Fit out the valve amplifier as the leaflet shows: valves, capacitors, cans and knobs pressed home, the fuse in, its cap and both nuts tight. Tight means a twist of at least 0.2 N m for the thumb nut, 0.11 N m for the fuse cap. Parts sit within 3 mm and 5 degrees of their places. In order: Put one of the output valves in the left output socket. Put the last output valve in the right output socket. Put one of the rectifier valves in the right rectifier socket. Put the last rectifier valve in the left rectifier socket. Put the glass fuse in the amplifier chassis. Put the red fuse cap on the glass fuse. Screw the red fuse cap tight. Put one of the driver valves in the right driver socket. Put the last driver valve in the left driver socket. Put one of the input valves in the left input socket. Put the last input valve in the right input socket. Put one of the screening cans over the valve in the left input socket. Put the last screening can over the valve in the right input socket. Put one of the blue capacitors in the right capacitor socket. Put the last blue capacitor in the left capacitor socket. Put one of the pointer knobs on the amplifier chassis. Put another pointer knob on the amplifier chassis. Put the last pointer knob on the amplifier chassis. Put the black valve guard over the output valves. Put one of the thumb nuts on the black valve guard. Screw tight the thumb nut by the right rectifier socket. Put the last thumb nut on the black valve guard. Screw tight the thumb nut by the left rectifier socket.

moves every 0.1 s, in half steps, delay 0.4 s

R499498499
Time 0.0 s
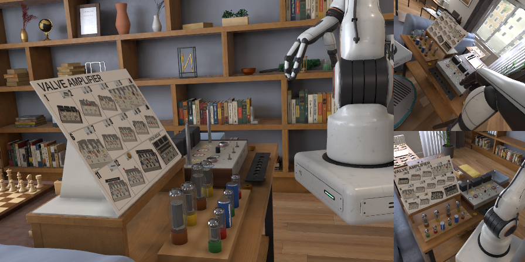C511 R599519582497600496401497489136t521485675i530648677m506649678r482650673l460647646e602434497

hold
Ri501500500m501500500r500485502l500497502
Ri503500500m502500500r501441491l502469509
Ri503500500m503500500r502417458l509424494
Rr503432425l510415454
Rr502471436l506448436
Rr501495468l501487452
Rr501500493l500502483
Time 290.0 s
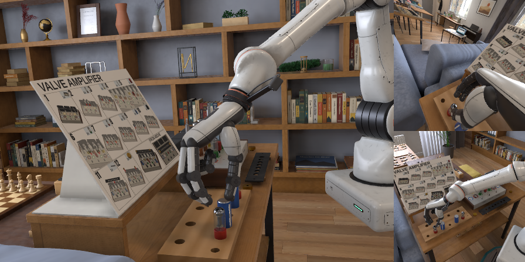C511 R504566433505596473404497472030t521541677i533592678m509592678r486557594l470555584e613461510

R501520501
R501510501
R501504501
hold
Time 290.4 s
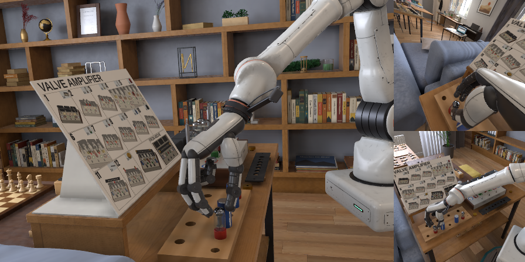C511 R504572433505596473404497472030t521541677i533592678m509592678r486557594l470555584e611462509

hold
hold
Rt501506500i500495500m500496500
hold
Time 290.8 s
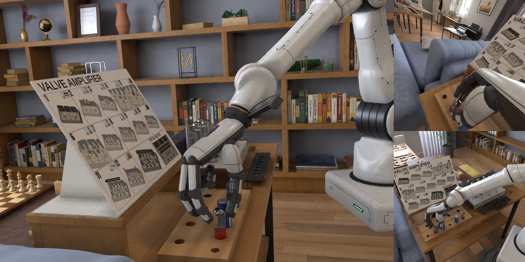C511 R504575433505596473404497472030t521541677i533592678m509592678r486557594l470555584e609462508

Ri500495500m500496500
Rt500505500i500495500m500496500
Rt500499500i500494500m500496500
Ri500500499m500495500
Rt500500499i500501499m500495500
Rm500495500
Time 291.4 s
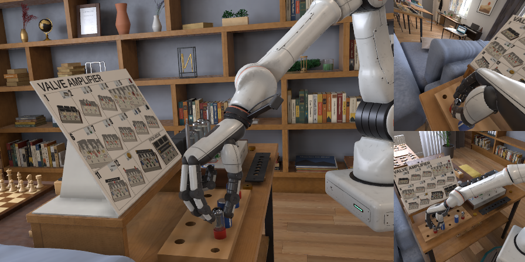C511 R504575433505596473404497472021t522546677i533587678m509588678r486557594l470555584e609462508

Rt500507499i500497500m500499499r500500499
Rt501517496i499492498m500495497r500500496l501501497
Rt502526492i498488496m500491495l501501496
R501496501i498488496m499489495r500500496
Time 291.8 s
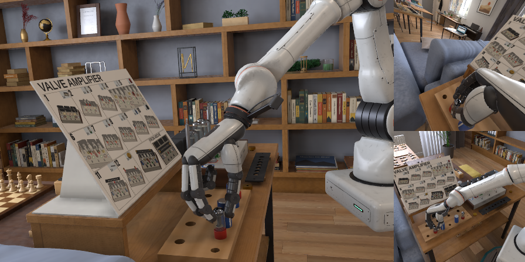C511 R504575433505596473404497472019t521544677i534585678m509583678r486557594l470555584e609462508

R501492501t502519494i498490497m499490496r500500496l501501496
R501488501m499490495r500500496
R503484503r500501496l500501497
R502474504500502500500r500501496l500501497
